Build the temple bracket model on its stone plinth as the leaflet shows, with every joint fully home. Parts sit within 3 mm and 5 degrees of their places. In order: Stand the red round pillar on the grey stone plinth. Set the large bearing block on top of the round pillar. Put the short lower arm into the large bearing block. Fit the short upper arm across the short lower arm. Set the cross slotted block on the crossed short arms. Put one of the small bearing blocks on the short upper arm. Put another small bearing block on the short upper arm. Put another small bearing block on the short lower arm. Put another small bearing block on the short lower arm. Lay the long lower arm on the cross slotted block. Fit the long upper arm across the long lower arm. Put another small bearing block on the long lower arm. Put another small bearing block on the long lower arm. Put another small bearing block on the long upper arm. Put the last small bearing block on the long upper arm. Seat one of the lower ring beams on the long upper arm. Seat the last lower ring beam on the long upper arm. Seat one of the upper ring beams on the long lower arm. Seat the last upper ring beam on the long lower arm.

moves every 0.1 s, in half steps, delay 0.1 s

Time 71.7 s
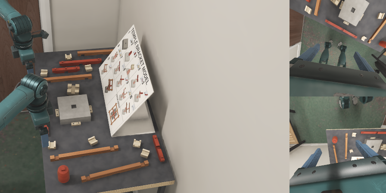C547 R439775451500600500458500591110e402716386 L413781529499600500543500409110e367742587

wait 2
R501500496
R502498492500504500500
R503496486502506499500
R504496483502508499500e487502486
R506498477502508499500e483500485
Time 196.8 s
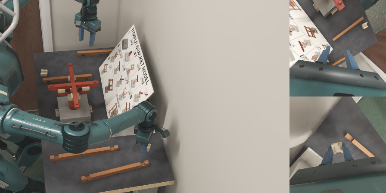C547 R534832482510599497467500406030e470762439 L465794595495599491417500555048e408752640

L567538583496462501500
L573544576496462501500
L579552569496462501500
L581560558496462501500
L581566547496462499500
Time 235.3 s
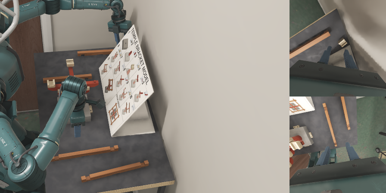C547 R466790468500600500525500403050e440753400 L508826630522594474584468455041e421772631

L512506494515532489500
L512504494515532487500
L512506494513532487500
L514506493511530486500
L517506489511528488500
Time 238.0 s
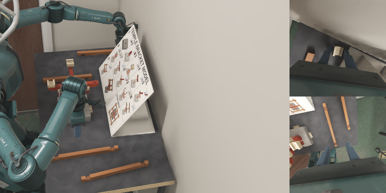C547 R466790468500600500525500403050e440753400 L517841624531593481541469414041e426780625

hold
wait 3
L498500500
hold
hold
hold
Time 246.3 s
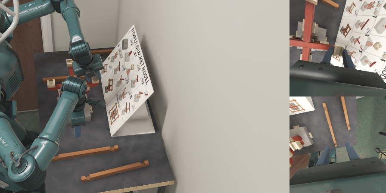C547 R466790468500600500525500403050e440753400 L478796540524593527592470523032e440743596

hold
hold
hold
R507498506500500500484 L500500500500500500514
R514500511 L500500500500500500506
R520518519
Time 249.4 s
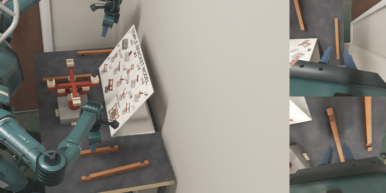C547 R480833481500600500525500403034e454765412 L483811634480598505503496600038e419751632

L500582510496472499500
L501566504496478499500
L502546500496484499500
L500532500498488500500
L500520500498492500500
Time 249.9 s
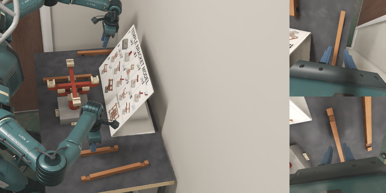C547 R480833481500600500525500403034e454765412 L483829636480598496481500598038e420762632

L500514498
hold
hold
hold
R500508498
R498518498
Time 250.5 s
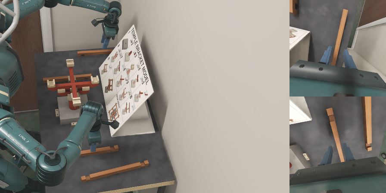C547 R480833481500600500525500403034e454765412 L483831636480598495479500598038e420763632

R498530498
R500536498e503504503
R502536500e505508507
R502530500e505506505
R502520500e503506505
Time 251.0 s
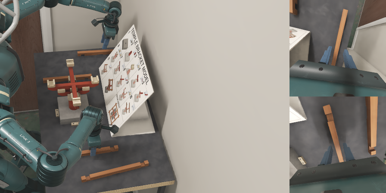C547 R480840481500600500525500403034e455767412 L483831636480598495479500598038e420763632

R504512501e503506505
R502506500
R498506500
hold
hold
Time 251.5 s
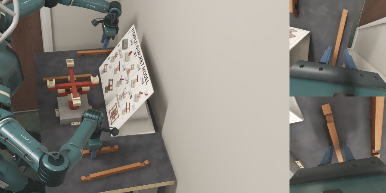C547 R480844481500600500525500403034e455768413 L483831636480598495479500598038e420763632

hold
R500500500500500500475
hold
hold
hold
hold
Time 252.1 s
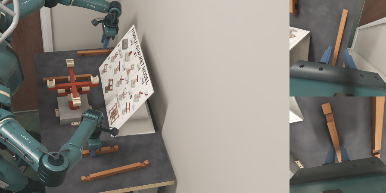C547 R480844481500600500525500403016e455768413 L483831636480598495479500598038e420763632

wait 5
R500496500
R502488500
R502472500
R502456498
R503452497
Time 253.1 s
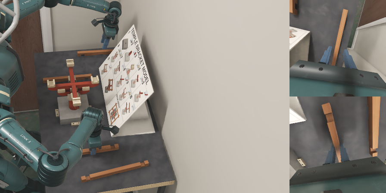C547 R480840481500600500525500403016e455768413 L483831636480598495479500598038e420763632

R502462498
R500474500
R500484502
R500490502
hold
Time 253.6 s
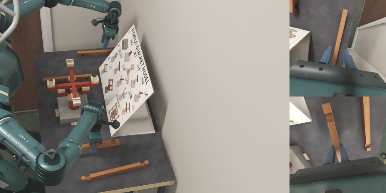C547 R481832481500600500525500403016e454765411 L483831636480598495479500598038e420763632

R500498500
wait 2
R500492500500494500500
R498480502500490500500
R499464506500484500500
R500450510500478502500
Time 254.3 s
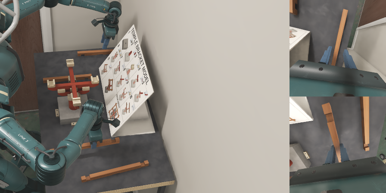C547 R480830481500600500529500404016e454764411 L483831636480598495479500598038e420763632

R502434519500470500500
R502426529500466500500
R497428538500462500500e521464534
R496434544500462502500
R499438551500462500500
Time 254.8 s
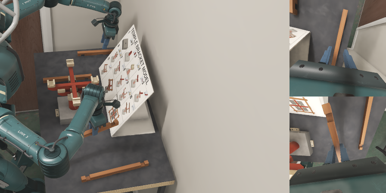C547 R480813487500600500553500415016e457757416 L483831636480598495479500598038e420763632

R499442557500462500500
R496446563500460500500
R493448566500460500500
R493450568500462500500
R494454570500462500500
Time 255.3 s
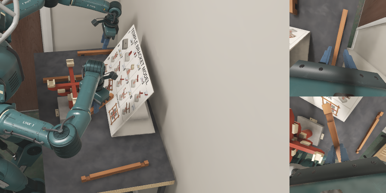C547 R479798502500600500579500439016e464750429 L483831636480598495479500598038e420763632

R494460572500462500500
R496464573500462500500
R495468575500462500500
R495470577502462500500
R494470579502462500500e505478575
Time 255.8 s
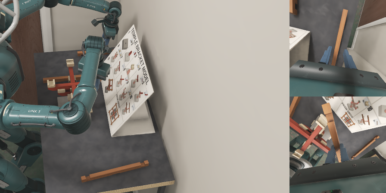C547 R477788521499600499595500470016e469745447 L483831636480598495479500598038e420763632

R494472579500462498500
R497484577500462498500
R498498571500466500500
R499514557502470500500
R496526542502476500500
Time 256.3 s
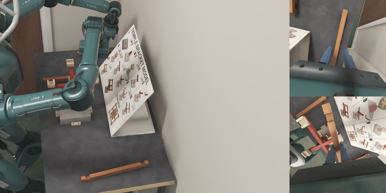C547 R476783540500600499600500503016e469741467 L483831636480598495479500598038e420763632

R498532526500482500500
R501530515500486500500
R501526504
R502520500
R502514498500496498500
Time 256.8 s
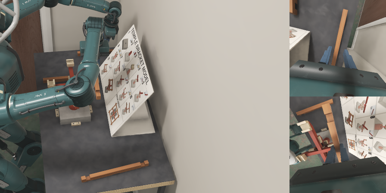C547 R476790547499600500598501519016e470746473 L483831636480598495479500598038e420763632

R500510500500492498500
R500504500500492500500
hold
hold
hold
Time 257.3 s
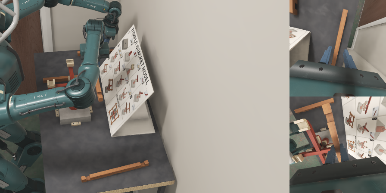C547 R476792547500600500597500523016e470747473 L483831636480598495479500598038e420763632

hold
R500502500500502500500
R500506500500504500500
R500506500500502500500
hold
R500500500500498500500
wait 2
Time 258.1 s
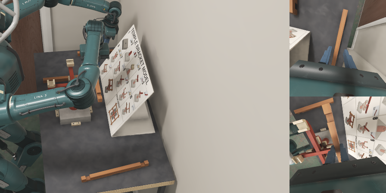C547 R476793547500600500598500522016e470747473 L483831636480598495479500598038e420763632

hold
R500504500
R500508500
R500508500
hold
hold
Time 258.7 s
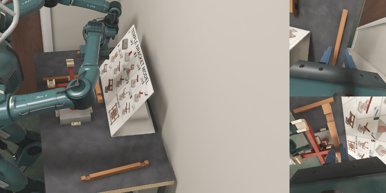C547 R476794547500600500597500522016e470748473 L483831636480598495479500598038e420763632

hold
R500506502
R500514502
R498518502
hold
R500504498
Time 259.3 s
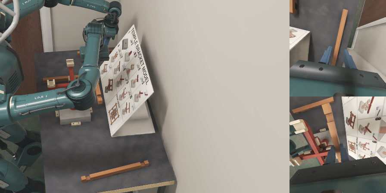C547 R476796547500600500597500522016e471749473 L483831636480598495479500598038e420763632

hold
hold
hold
R500500500500500500519
hold
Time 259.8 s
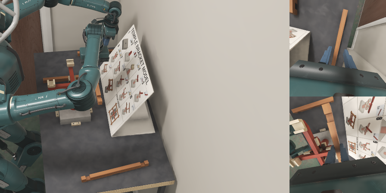C547 R476797547500600500597500522016e471749473 L483831636480598495479500598038e420763632

hold
hold
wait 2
R500494500
R500480500
R500464500500502500500
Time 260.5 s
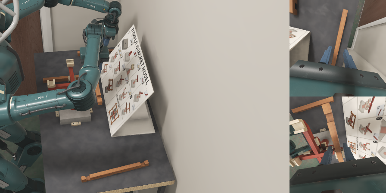C547 R476797547500600500598500522035e471749473 L483831636480598495479500598038e420763632

R501446496500510500500
R508436483500520500500
R520440457500528500500
R532456431500534500500 L500500500
R539482410500538500500
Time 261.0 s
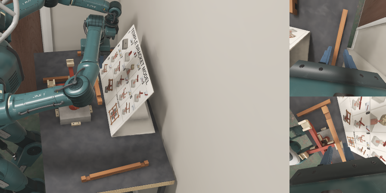C547 R478784543500600500600500510035e469743470 L483831636480598495479500598038e420763632

R540504398500540500500
R540522396500540500500
R542530399500540502500
R541530401498538502500
R539532400498538500500
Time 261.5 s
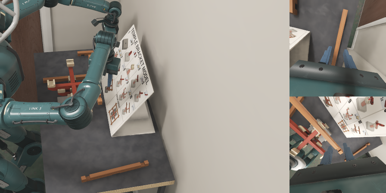C547 R489785516499600501596501471035e468746443 L483831636480598495479500598038e420763632

R537540402500538500500
R536546406500538500500
R535550408498540500500
R537552408498540500500
R539558408500538500500
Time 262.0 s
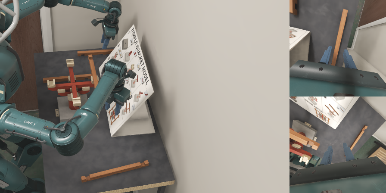C547 R499797491500600500580500440035e462753425 L483831636480598495479500598038e420763632

R540566413500538500500
R535574418500540500500
R531578425500538500500
R528582432500536500500
R523580446498534498500e488520483
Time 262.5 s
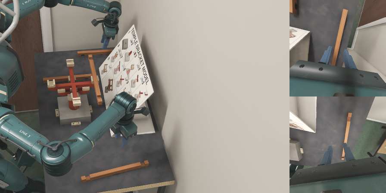C547 R508813472499600501557501418035e457760416 L483831636480598495479500598038e420763632

R514572464498528498500
R509560479500522500500
R502546490500516500500
R500530498500512500500
R502516500
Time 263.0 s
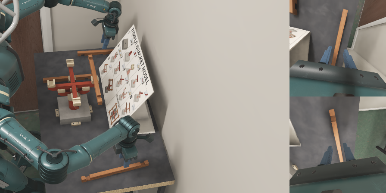C547 R512831463500600500536500407035e456766414 L483831636480598495479500598038e420763632

R502508500500504500500
hold
hold
hold
R500508502
R502518502
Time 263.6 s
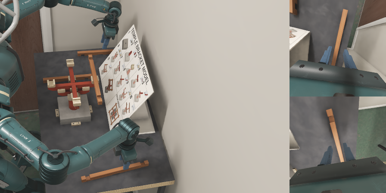C547 R512833463500600500533500406035e456767414 L483831636480598495479500598038e420763632

R500532500
R500538500
R498536500
R498528500500498498500
R498520500
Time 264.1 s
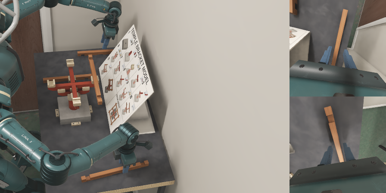C547 R512840463500600500533500406035e457769415 L483831636480598495479500598038e420763632

R498514500
R500508500
R500504498
hold
hold
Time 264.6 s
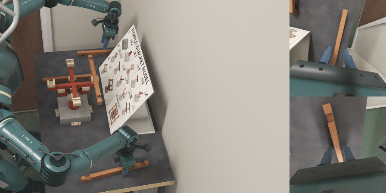C547 R512843463500600500534500406035e456771415 L483831636480598495479500598038e420763632

hold
R500502500500500500474
hold
hold
hold
hold
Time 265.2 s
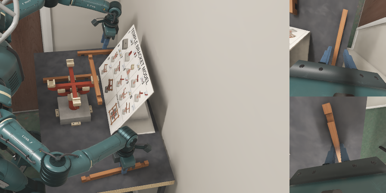C547 R512844463500600500534500406016e456771414 L483831636480598495479500598038e420763632

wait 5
R500498500
R500490502
R500480502
R500462502
R498450500
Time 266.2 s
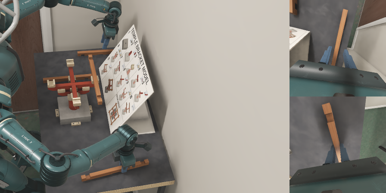C547 R511841463500600500534500406016e456770414 L483831636480598495479500598038e420763632

R500452500
R500466498
R500478498
R500486500
R500492500
